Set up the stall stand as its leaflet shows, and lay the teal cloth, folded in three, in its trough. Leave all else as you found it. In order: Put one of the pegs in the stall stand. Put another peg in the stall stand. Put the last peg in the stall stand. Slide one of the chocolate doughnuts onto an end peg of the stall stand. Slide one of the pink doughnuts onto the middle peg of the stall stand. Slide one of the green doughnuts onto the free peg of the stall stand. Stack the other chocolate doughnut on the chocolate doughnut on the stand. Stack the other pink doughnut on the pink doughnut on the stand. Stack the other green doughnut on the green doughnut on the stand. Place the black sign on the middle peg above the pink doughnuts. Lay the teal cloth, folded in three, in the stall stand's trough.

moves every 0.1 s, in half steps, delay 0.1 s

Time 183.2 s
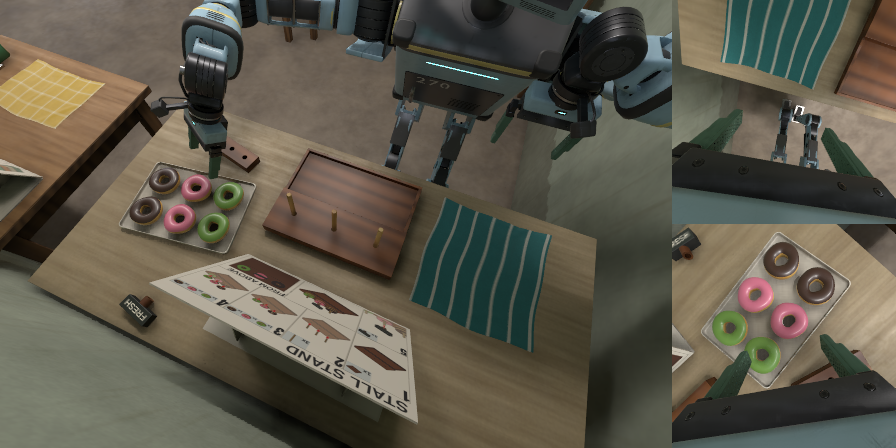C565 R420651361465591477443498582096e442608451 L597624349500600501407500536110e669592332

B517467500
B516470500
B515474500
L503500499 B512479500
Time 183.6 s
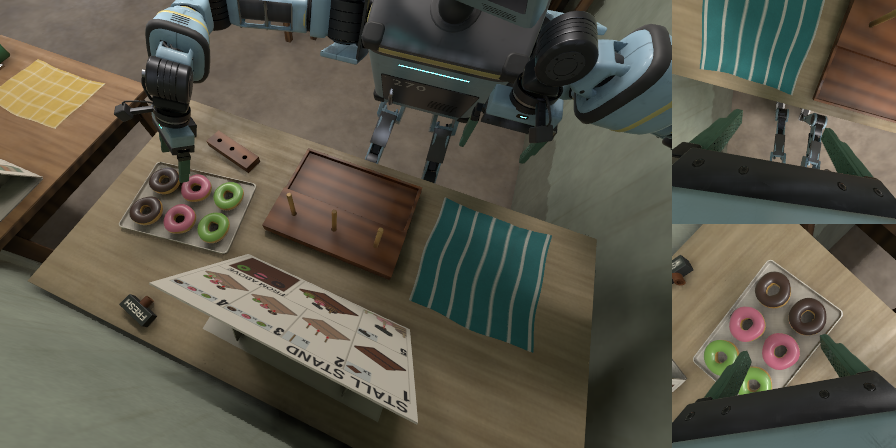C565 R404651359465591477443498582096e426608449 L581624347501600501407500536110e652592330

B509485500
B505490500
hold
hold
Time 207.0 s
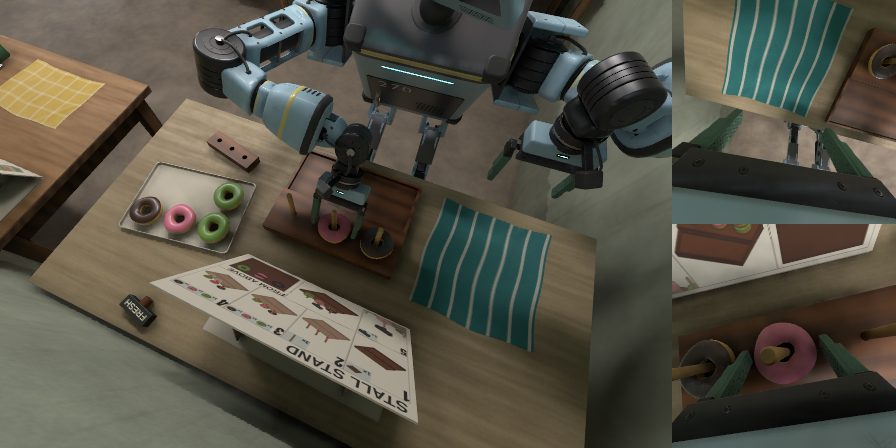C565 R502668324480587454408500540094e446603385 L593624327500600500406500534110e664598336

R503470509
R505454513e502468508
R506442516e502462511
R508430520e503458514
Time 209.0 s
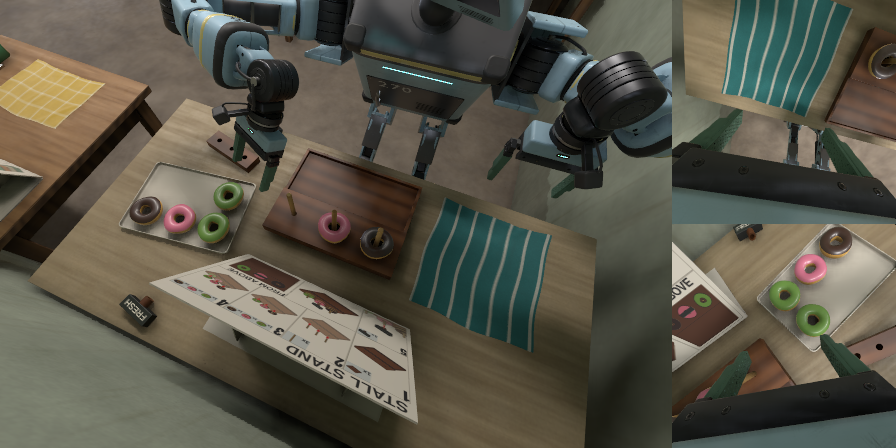C565 R452644348461587468436500577097e423597424 L593624327500600500406500534110e664598336

R427542508500518500500
R435550509500516500500
R447556507500512500500
R468548504499508502500
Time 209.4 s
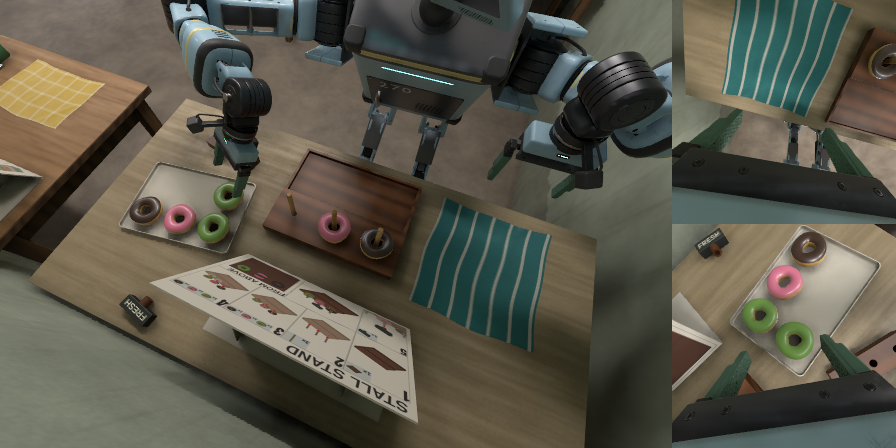C565 R436654350458587474448500585097e420603431 L593624327500600500406500534110e664598336

R487536501
R497530501
R497528501
R497528501
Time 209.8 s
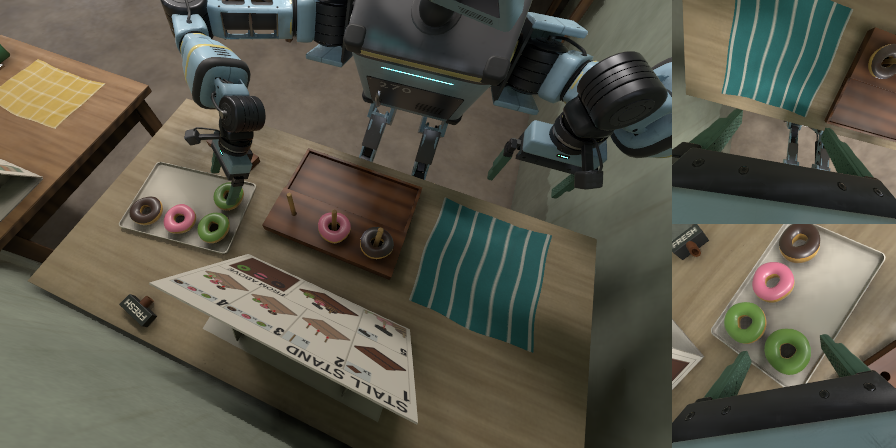C565 R432663350456586475451500587097e419607432 L593624327500600500406500534110e664598336

R496528499500502500500
R498530499e499500497
R500530500e499502497
R500526500
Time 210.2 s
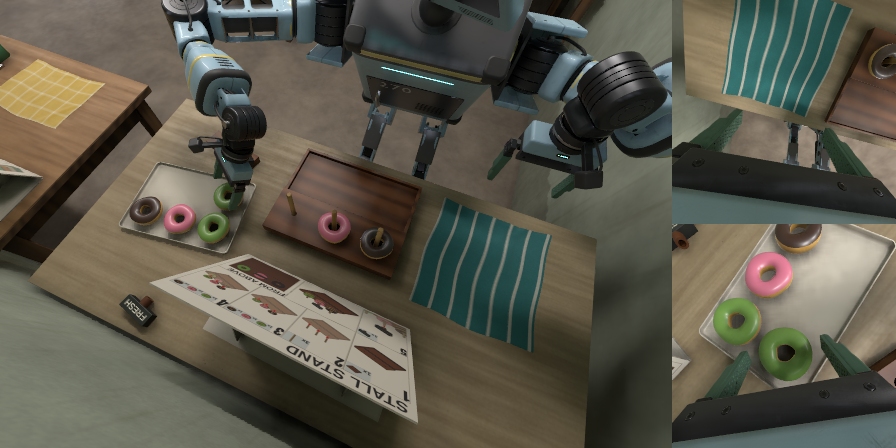C565 R431669350456586476451500587097e419608431 L593624327500600500406500534110e664598336

R502524501
R502516501
R500508500
hold
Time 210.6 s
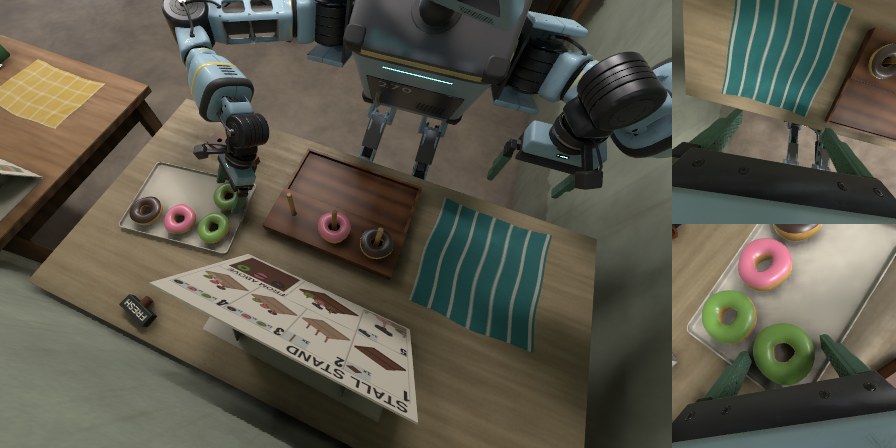C565 R431674350456586476451500587097e419610430 L593624327500600500406500534110e664598336

hold
R500500500501500498497
R500500500501500498496
R500500500500500500497
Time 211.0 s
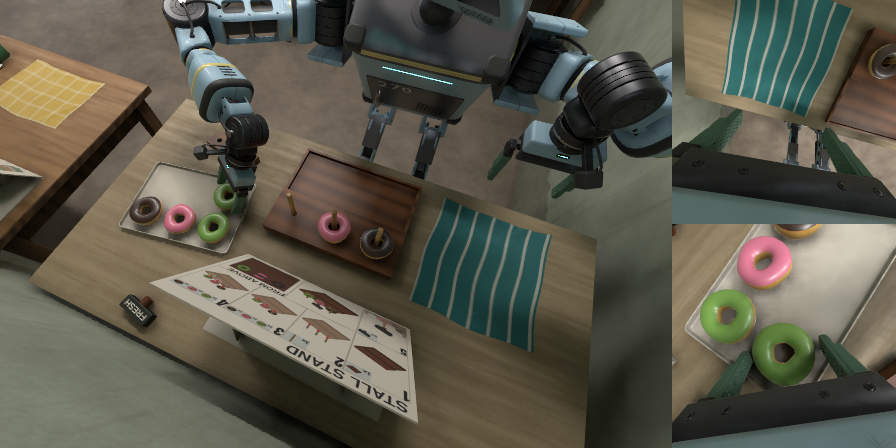C565 R431675350456587476451500587093e419610430 L593624327500600500406500534110e664598336

hold
R500500500500500500497
hold
R500500500500500500497
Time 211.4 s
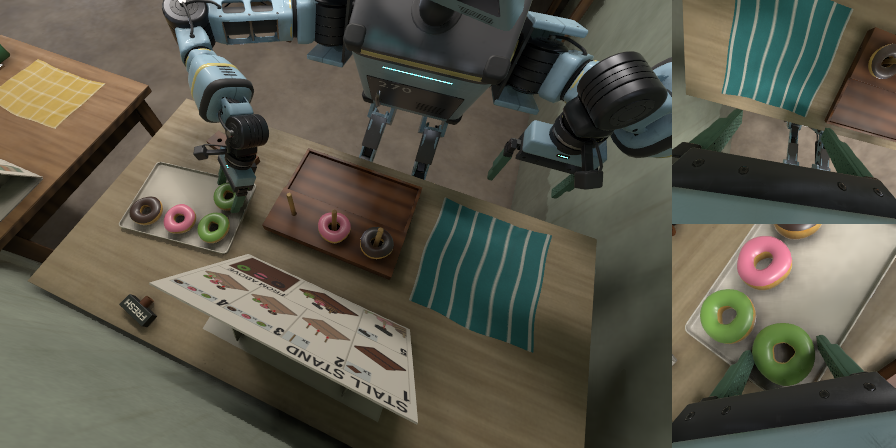C565 R431675350456587476451500587088e419610430 L593624327500600500406500534110e664598336

hold
R500500500500500500497
hold
R500500500500500500497
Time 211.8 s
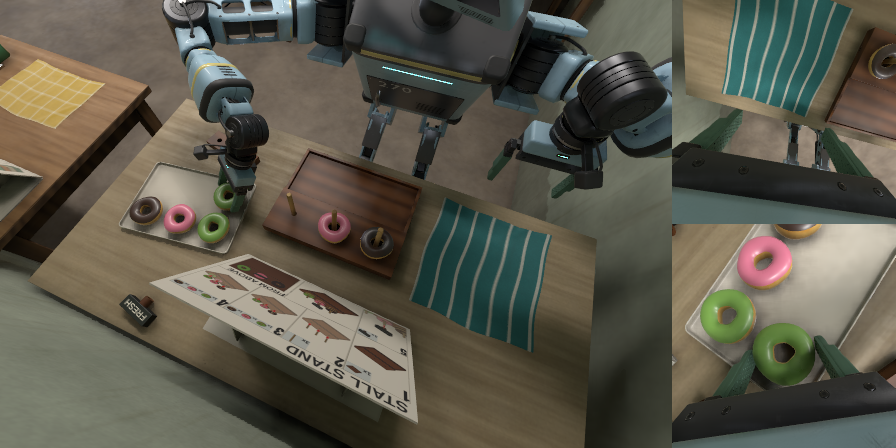C565 R431675350456587476451500587080e419610430 L593624327500600500406500534110e664598336

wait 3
R500486500
R502468501
R503452499
R506440499
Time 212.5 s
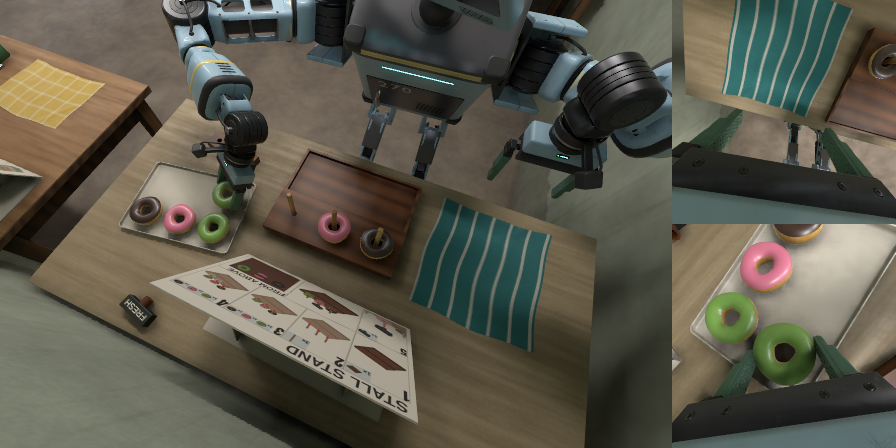C565 R431671351456587476451500587080e419609431 L593624327500600500406500534110e664598336

R507430500500496500500e504472505
R513424499500492500500e504466508
R526426494500486500500
R540434488500478500500
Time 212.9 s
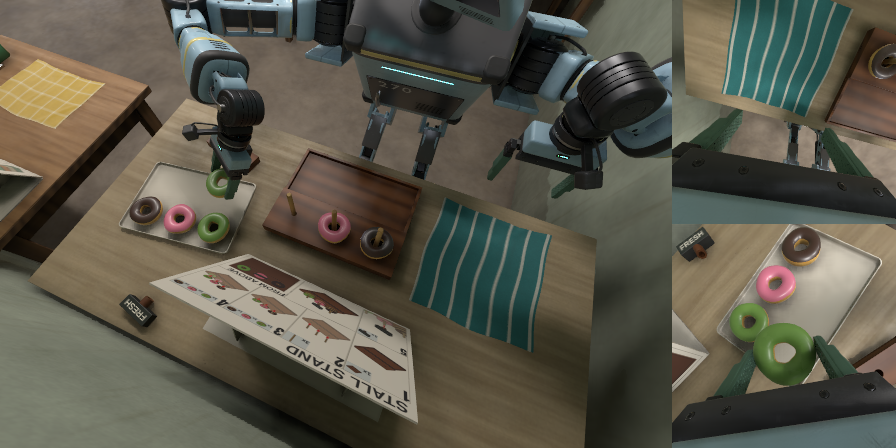C565 R433656350457587474449500586080e419604433 L593624327500600500406500534110e664598336

R549442483500472500500
R552450480500470500500
R559458478500470500500
R566466475500470500500
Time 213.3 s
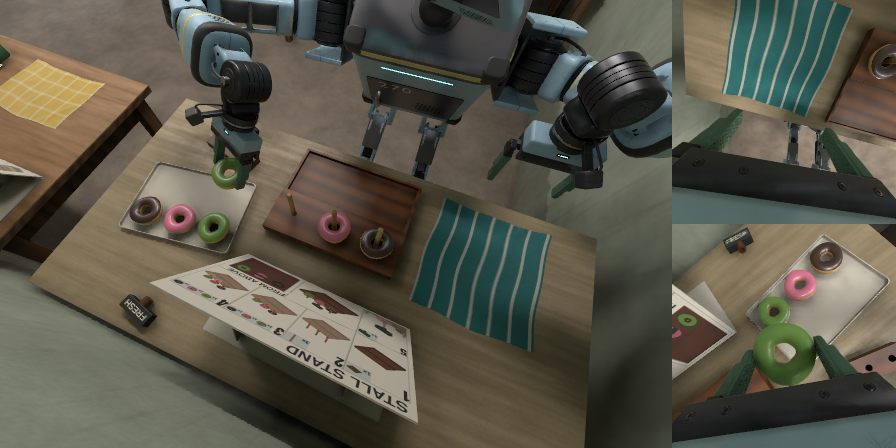C565 R443643347463587466433500574080e421599430 L593624327500600500406500534110e664598336

R571476474500470500500e517474465
R576486475500472500500
R579494474500474500500
R581500474500474500500
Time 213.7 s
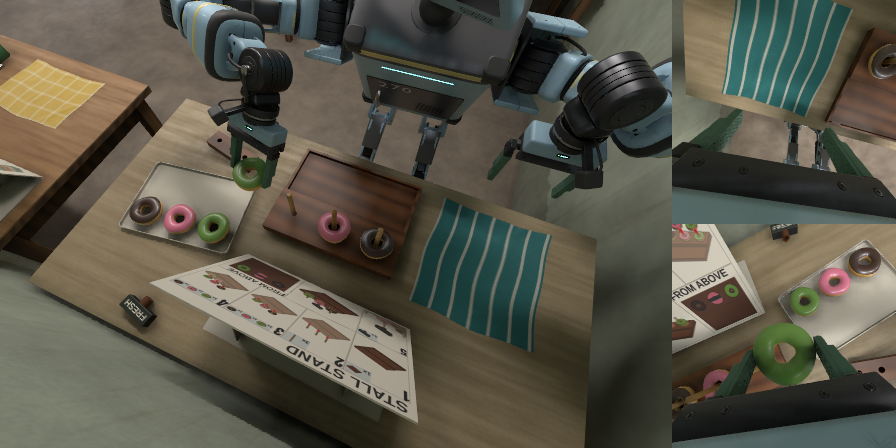C565 R459637342471586459418500557080e424594423 L593624327500600500406500534110e664598336

R573504472500476500500e522488454
R559510475500480500500e519492462
R536520483e511502474
R516526494498496499500e504508488
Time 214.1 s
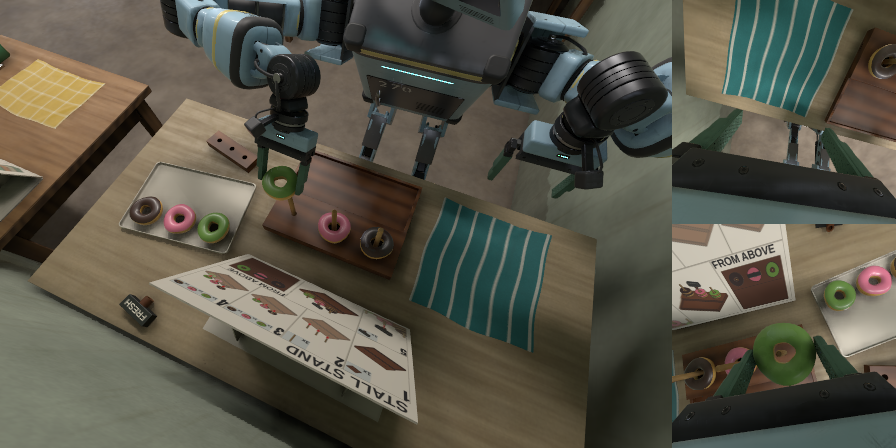C565 R474638336478586455409499542080e429592413 L593624327500600500406500534110e664598336

R503518499
R500506500
hold
hold
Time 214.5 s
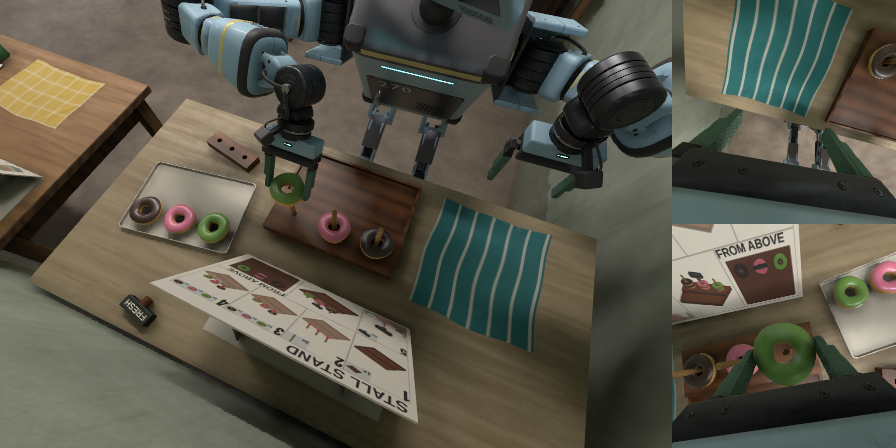C565 R476642335479586454409500540080e429593411 L593624327500600500406500534110e664598336

R499506502
R499512502
R500520500
R500528500
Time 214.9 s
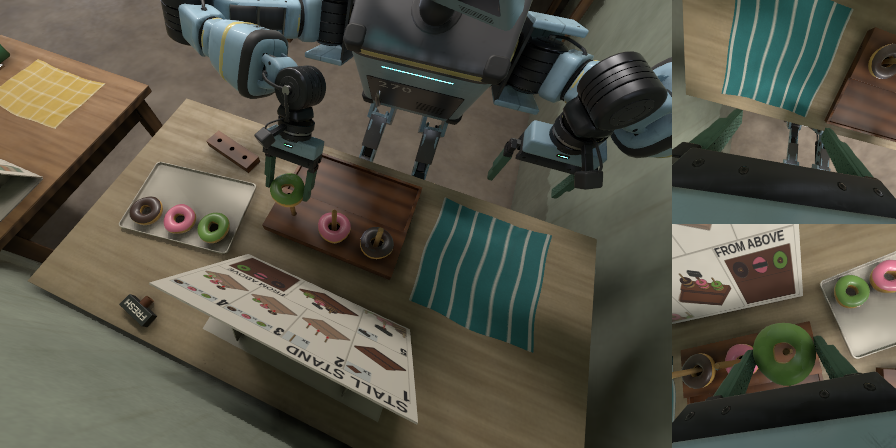C565 R476643335480586454409500540080e429594411 L593624327500600500406500534110e664598336

R500532500
R499534502
R498536499
R498536499
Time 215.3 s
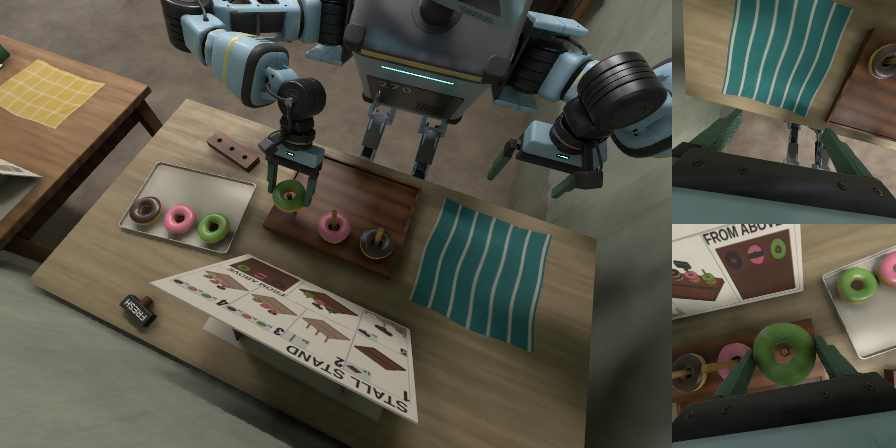C565 R476650335479586454409500540080e428597410 L593624327500600500406500534110e664598336

R500538500e498514496
R500536500e502508494
R502536501
R502534501
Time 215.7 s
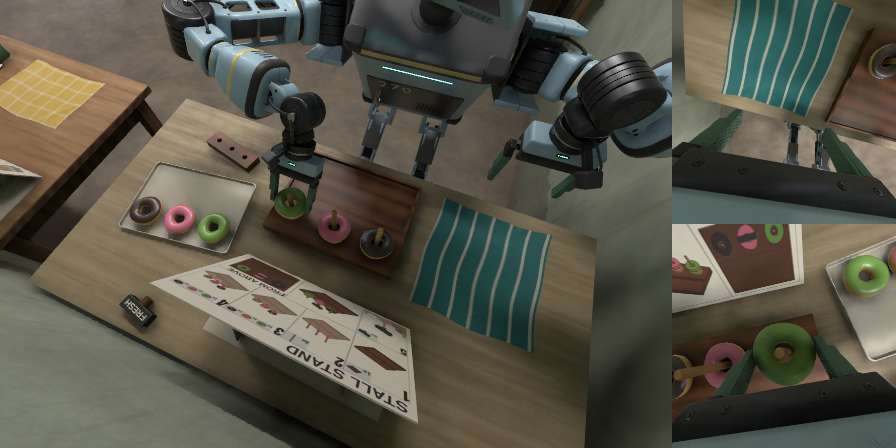C565 R476659335479586454409500540080e428601409 L593624327500600500406500534110e664598336

R502534501
R500530500
R500524500
R500516500
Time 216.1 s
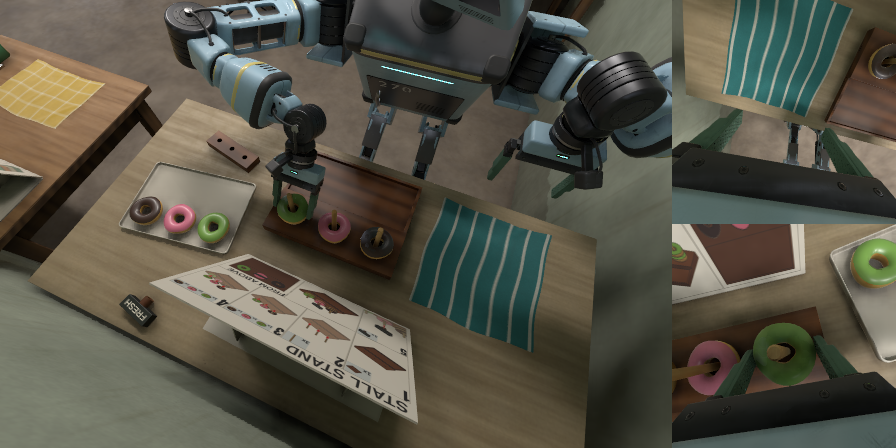C565 R476666335480586454409500540080e428605408 L593624327500600500406500534110e664598336

R500508500
hold
hold
hold
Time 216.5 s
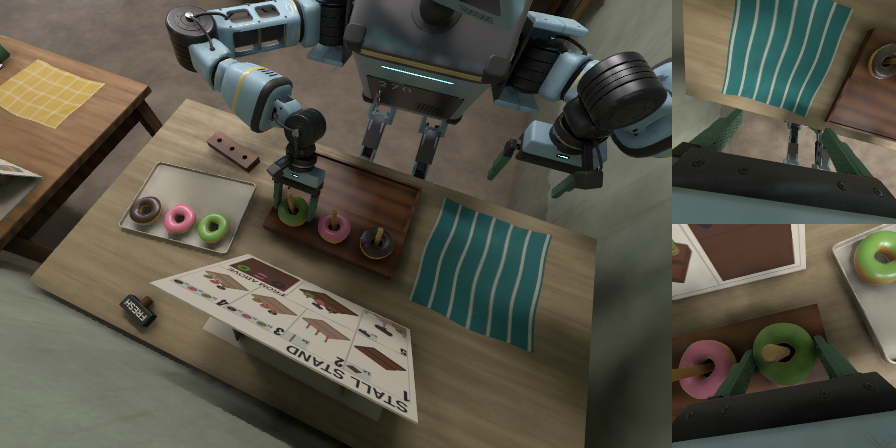C565 R476668335480586454409500540080e428605407 L593624327500600500406500534110e664598336

R500500500500500500514
hold
hold
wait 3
R501486503
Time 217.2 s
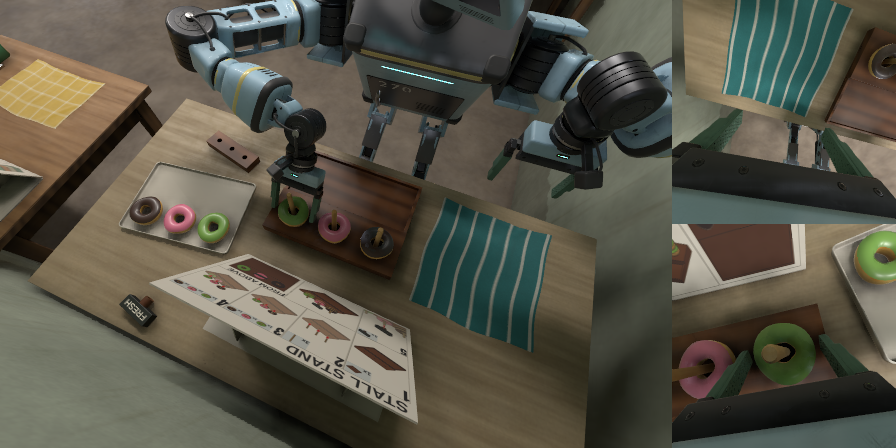C565 R476668335480586454409500540094e428605407 L593624327500600500406500534110e664598336

R502470508
R504454515
R506442519e497466518
R508430523e502456518
